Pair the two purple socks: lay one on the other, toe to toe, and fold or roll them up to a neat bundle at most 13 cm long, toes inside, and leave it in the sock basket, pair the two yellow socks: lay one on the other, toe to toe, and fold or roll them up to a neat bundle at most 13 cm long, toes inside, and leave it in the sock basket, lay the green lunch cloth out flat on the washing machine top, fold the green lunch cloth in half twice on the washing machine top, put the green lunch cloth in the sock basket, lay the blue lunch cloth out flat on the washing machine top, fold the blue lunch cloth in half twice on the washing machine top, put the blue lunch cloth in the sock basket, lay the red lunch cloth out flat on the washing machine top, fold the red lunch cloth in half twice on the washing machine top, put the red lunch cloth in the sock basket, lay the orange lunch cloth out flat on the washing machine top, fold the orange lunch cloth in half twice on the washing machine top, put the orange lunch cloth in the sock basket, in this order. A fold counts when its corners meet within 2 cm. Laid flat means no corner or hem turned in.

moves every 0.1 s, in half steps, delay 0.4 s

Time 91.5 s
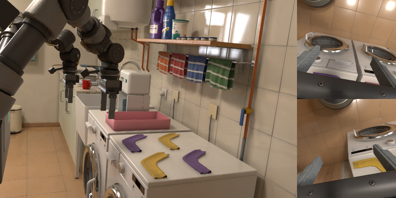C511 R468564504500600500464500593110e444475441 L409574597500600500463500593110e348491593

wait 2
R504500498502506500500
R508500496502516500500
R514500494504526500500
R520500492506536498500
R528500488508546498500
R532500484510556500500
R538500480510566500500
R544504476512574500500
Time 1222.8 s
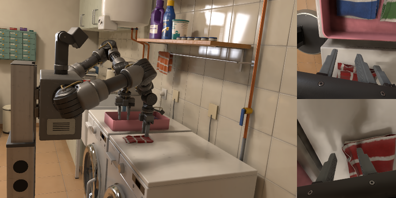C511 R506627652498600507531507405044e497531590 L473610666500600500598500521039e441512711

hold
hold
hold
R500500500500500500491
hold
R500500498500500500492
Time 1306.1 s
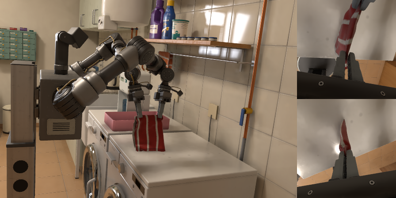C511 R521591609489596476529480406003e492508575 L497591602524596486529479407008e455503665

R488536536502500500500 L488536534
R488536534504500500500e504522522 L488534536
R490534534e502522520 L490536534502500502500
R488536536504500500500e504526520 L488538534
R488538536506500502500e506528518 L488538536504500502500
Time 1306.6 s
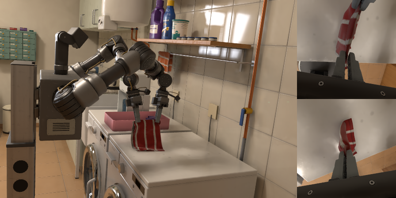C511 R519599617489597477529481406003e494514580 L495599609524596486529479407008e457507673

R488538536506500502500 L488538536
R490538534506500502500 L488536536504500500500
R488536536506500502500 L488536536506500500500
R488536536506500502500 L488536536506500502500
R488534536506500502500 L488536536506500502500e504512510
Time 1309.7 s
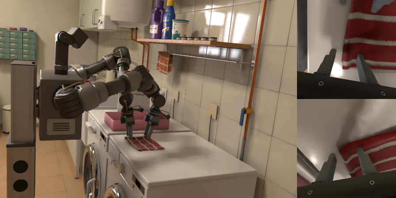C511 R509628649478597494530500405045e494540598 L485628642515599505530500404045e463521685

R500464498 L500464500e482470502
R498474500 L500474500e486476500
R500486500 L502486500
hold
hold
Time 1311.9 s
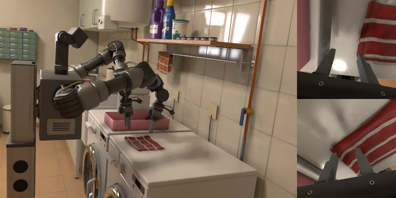C511 R514619641480598494493492401038e498535590 L480617652512599504529500404048e453513696

R508500482494532498500e508492484 L494498510e490492506
R506500484494532498500 Le496496502
R502500488494532498496
R500504490494532496500e508500488
R500504492494534496500e506494486
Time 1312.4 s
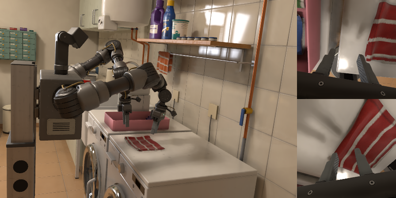C511 R518619635480598493462486408035e502534585 L478616657510599503529500404048e449511701

R500504490494534496500 L500498500
R498504490494536496497
R496506490494536496500e510504488
R498506492494536498500e506496488
R498508492494534498500
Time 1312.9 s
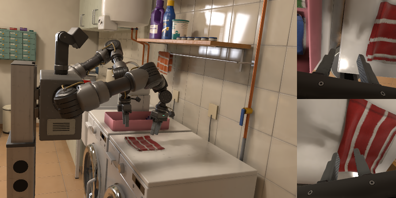C511 R518619632481598494437483424031e504534581 L478616657510599503529500404048e449511701

R496506492494532496497
R496508492496528496500
R496506492496526498500e506502490
R498506494496522498500e502498494
R496504496496518498497
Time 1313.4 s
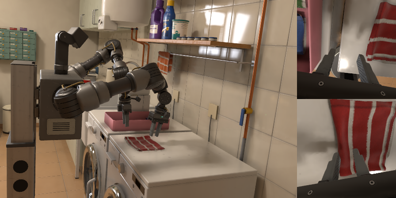C511 R517621630483598494417482448025e506535578 L478616657510599503530500404048e449511701

R496502498498512498500
R498502498498508500500
R500500498500504500500
R500500498500502500500
L500500500
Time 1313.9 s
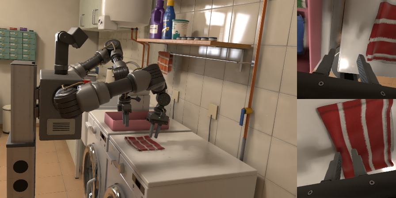C511 R517623629483598494408482464022e507535576 L478616657510599503529500404048e449511701

R500500500
hold
R500504500500498500500
R500508498502492500500
R500514498502488500500
R500516498502488500500
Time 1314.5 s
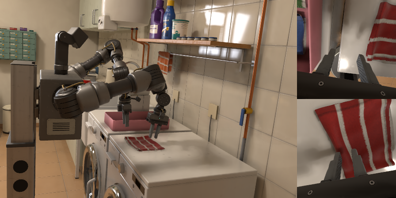C511 R517623629483598494408482466022e508536576 L478616657510599503530500404048e449511701

R500516500502492500500
R498514498
R496510496500498500500
R494508496
R494508498
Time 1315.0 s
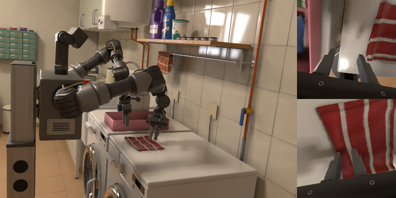C511 R517626628484599494411483459022e508537576 L478616657510599503530500404048e449511701

R494508500
R494506500
R496506498
R498506498
R498504498
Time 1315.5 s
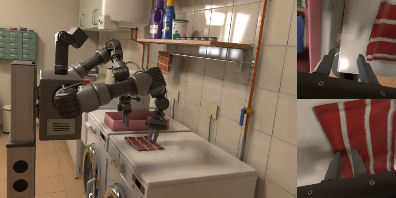C511 R516628628484599494411483458022e509539575 L478616657510599503530500404048e449511701

R498504500500500498500
R498504500502500494500
R498504500504500490500
R498502500506500486500
R496502500506500488508
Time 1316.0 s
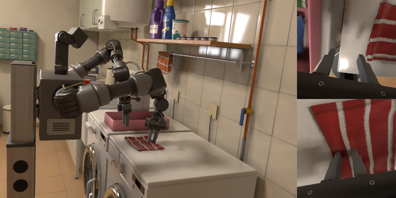C511 R515630628484599494411483458022e509539575 L478616657510599503530500404048e449511701

R494502498504500492500
R492500496502500494517
R490500494
R490500494502500498509
R490500494500500498500
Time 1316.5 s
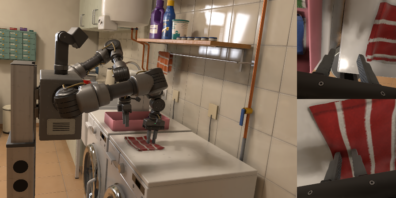C511 R514630627493600498410493458030e511538571 L478616657510599503529500404048e449511701

R490500496500500498509
R490500496500500498500
R490500496500500498508
R490500494
R490500496500500500509
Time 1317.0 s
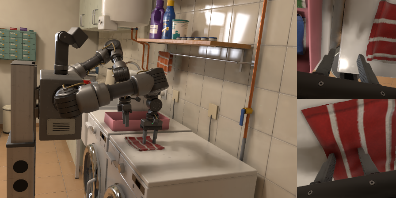C511 R512630626496600499410496458057e511538570 L478616657510599503530500404048e449511701

R490500496502500500500
R490500496502500500509
R490500494
R490500494500500500509
R490500494
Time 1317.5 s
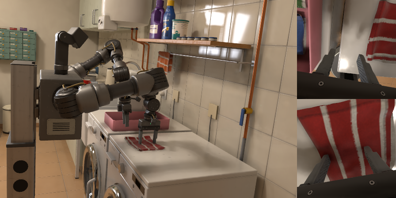C511 R509630625497600499410497457074e512538569 L478616657510599503530500404048e449511701

R490500494500500498509
R490500496
R490500496500500500508
R490500496
R492500496
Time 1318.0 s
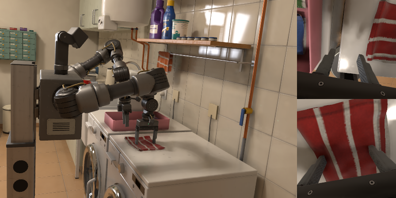C511 R507630624498600500409498458101e512538567 L478616657510599503530500404048e449511701

hold
hold
hold
R500498500498500502500
R498498500498500504500
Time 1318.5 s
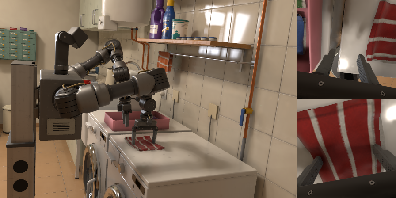C511 R505630623498600500409498458109e512537567 L478616657510599503530500404048e449511701

R498498500498500506500
R500498500498500508490
R504498500498500508500
R508500502498500506480
R512500506
R514500508498500502486
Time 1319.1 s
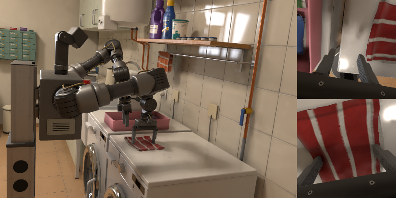C511 R505630623494600499410494458109e512538567 L478616657510599503530500404048e449511701

R512500506
R510502504
hold
R502502500502500496500
R500504500504500492500e498492498
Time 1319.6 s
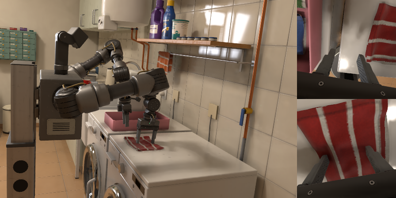C511 R507630624492600497410491458080e512538568 L478616657510599503530500404048e449511701

R500506500504500490500
R500504500502500492500
R500504500502500494500
hold
R500502500502500498504
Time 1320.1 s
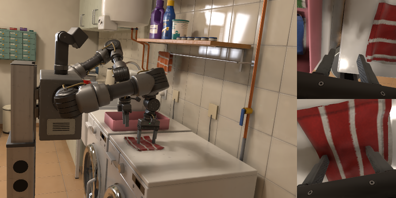C511 R508630625496600499410496458080e512537568 L478616657510599503529500404048e449511701

R498500500500500500500
R496500498500500500508
R494500498
R494502498500500500504
R496502498
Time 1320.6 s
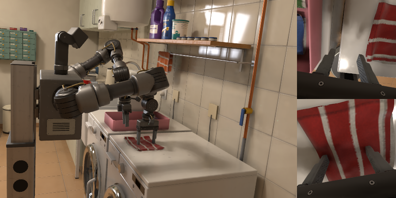C511 R508631625499600500409500458084e512537568 L478616657510599503530500404048e449511701

R496500498500500500504
R496500496
R496500496
hold
R498500500
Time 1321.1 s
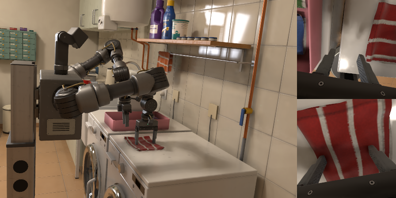C511 R507631624500600500409500458095e512537568 L478616657510599503530500404048e449511701

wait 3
R500496500
R500492500
R500486500
R500484500500500500494
R502482500500496502500
